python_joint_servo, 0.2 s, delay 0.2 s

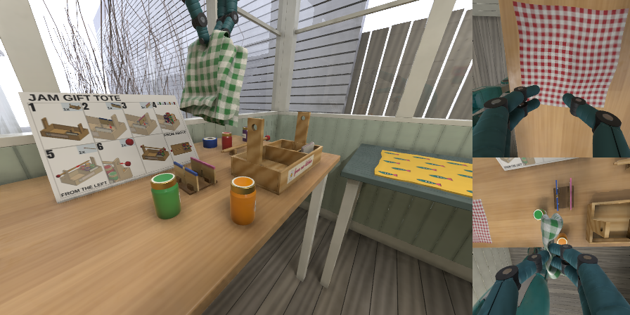R joints 100 77 -59 94 -66 106 -43, 432 -269 349, 1 14 -99, 0 -99 -14, 0, tips 0 -11 146, 12 4 147, -12 5 147. L joints 84 79 -75 110 -83 82 49, 423 296 131, 0 0 -100, 100 -1 0, 35, tips 0 26 145, 12 -26 147, -12 -25 146. Torso joints 487. Base. Head -46 20. Camera 173 -67 245, 66 -67 -34, -72 -70 0
right.servo_j([1.737, 1.336, -1.028, 1.641, -1.144, 1.846, -0.747])
right.gripper.move(0.000)
right.move_thumb(0.000, -0.011, 0.146)
right.move_index(0.012, 0.004, 0.147)
right.move_middle(-0.012, 0.005, 0.147)
left.servo_j([1.461, 1.379, -1.314, 1.921, -1.454, 1.438, 0.849])
left.gripper.move(0.035)
left.move_thumb(0.000, 0.026, 0.145)
left.move_index(0.012, -0.026, 0.147)
left.move_middle(-0.012, -0.025, 0.146)
torso.move(0.487)
base.move(0.000, 0.000, 0.000)
head.move(-0.799, 0.348)

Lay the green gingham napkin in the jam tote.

right.servo_j([1.687, 1.431, -0.999, 1.536, -1.133, 1.890, -0.930])
right.move_thumb(0.000, 0.001, 0.140)
right.move_index(0.012, -0.006, 0.143)
right.move_middle(-0.012, -0.004, 0.142)
left.move_thumb(0.000, 0.027, 0.145)
left.move_index(0.012, -0.025, 0.146)
left.move_middle(-0.012, -0.025, 0.147)
head.move(-0.797, 0.349)
